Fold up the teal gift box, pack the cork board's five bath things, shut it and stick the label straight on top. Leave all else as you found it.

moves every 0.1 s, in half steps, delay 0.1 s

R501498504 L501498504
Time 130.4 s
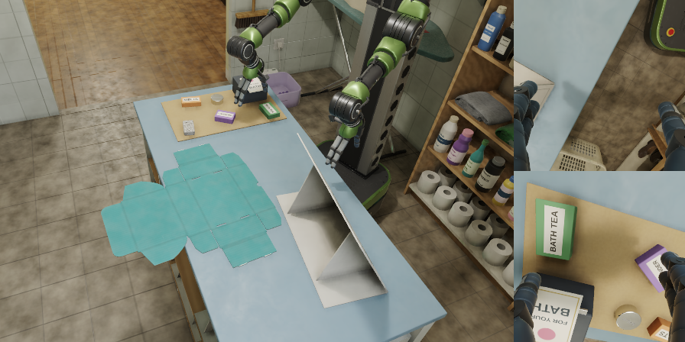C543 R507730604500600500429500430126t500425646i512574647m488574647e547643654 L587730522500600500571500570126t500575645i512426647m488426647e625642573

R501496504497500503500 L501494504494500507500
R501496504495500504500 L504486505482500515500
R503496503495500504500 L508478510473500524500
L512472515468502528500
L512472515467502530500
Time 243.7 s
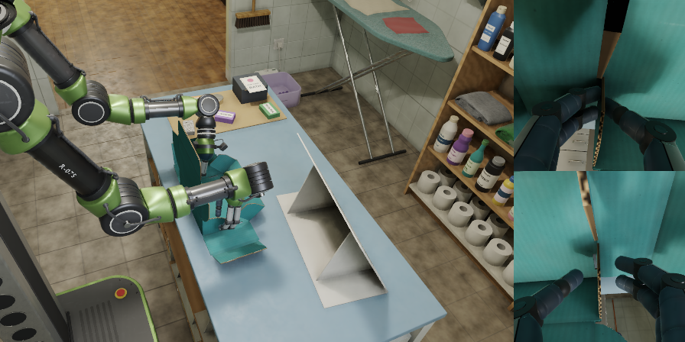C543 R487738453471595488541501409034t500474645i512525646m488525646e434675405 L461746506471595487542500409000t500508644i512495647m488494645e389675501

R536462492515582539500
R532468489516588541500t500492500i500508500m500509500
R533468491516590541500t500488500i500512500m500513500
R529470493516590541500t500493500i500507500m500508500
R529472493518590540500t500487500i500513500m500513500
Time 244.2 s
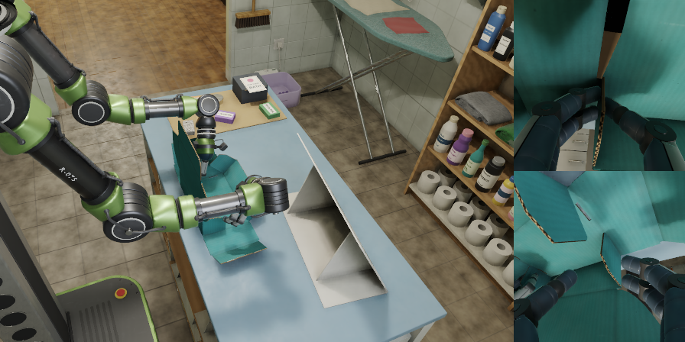C543 R494729453449584520485514402051t500465645i512533646m488534647e437675400 L461746506471595487542500409000t500508644i512495647m488494645e389675501

R530478488518588540500t500495500i500506500m500505500
R528490483518588540500t500488500i500512500m500512500
R520504479516588541500t500495500i500505500m500505500
R508522477516590541500t500488500i500512500m500512500
R496534478515578537500t500495500i500505500m500505500
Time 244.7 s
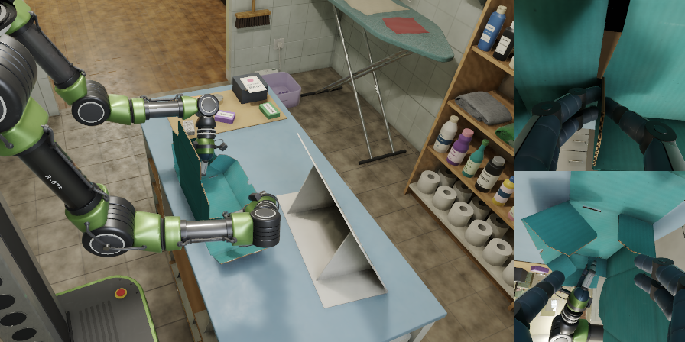C543 R501725451454564562426511434079t500451645i512547647m488548647e428678393 L461746506471595487542500409000t500508644i512495647m488494645e389675501

R489540478513560527500t500488500i500512500m500512500
R490534485507536517500t500483500i500517500m500517500
R494522490503518507500t500483501i500517501
R497510497i500513500m500513500
Rt500493500i500507500m500507500 Lt500473484i500529481m500521490
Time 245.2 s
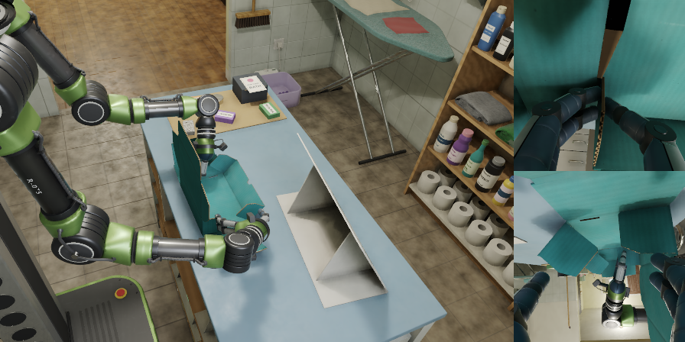C543 R500731448473550582405499469117t500432646i512567647m488566647e415681390 L461746506471595487542500409000t500508644i512495647m488494645e390675501

Ri500503499
hold
R496502501499500498500
R488512513i500501500
R482524526499502498500
R479526534
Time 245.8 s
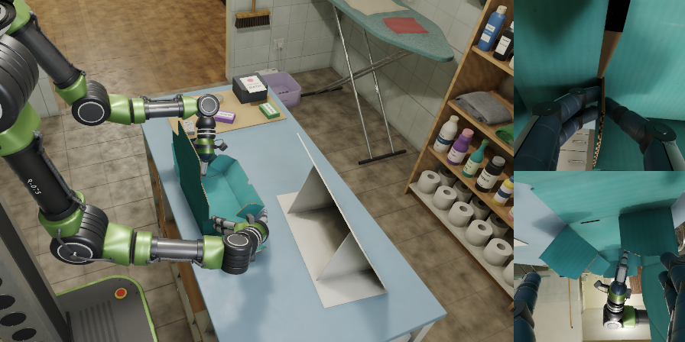C543 R500732448474551582405499470126t500425646i512573647m488574647e415681390 L461746506471595487542500409000t500508644i512495647m488494645e390675501

R482524531
R486522520500500496500
R493526509502500493500
R497520503
hold
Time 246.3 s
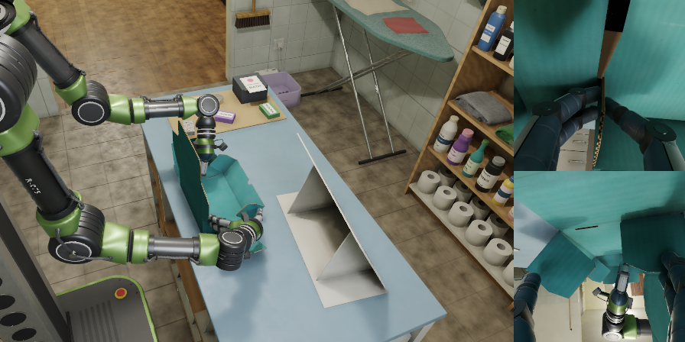C543 R497737454475551582405501470126t500425646i512575646m488574647e413681391 L461746506471595487542500409000t500508644i512495647m488494645e390675501

Ri500497501m500499500
R496512500500500494500
Ri500496501m500498500
Li500530480
Ri500495502m500497501 L497504499t500486493i500516491m500511496
Ri500494502 L502500499t500499500i500501500m500501500
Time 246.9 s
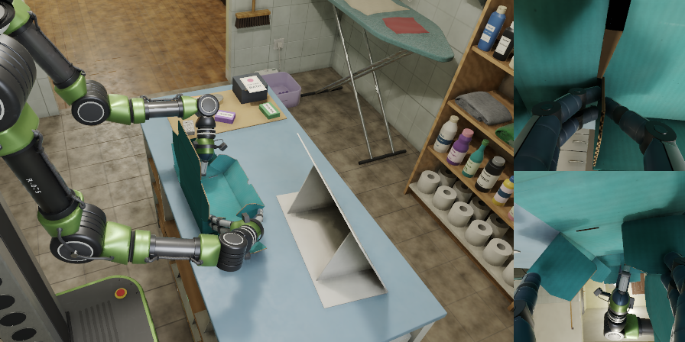C543 R498738454474550583404499471126t500425646i512576645m488575646e414681391 L461746506471595487542500409000t500509644i512495647m488494646e390675501

Rm500497502 L515488505t500501500i500499500m500499500
Ri500493503m500496502 L534466517t500502500i500497500m500497500
L553452526t500503499i500497499m500497499
Ri500492503 L564452533500502500500t500508500i500488499m500492500
Ri500492503m500496502 L566466532t500519500i500481500m500484501
Ri500491503m500495502 L566482532t500522500i500478500m500479501
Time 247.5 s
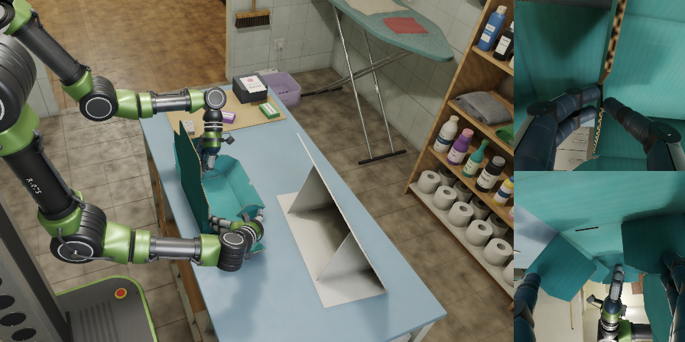C543 R498738454474550582404499471126t500425646i512576646m488575646e414681391 L468740509472595487542500409006t500513645i512490647m488490645e396671504

L561494530501500497500t500506500i500494500m500493500
Ri500491504 L553502526t500505500i500493500m500492500
Ri500490504 L540504519502500495500t500499501
L521502511i500496500
Rm500495502
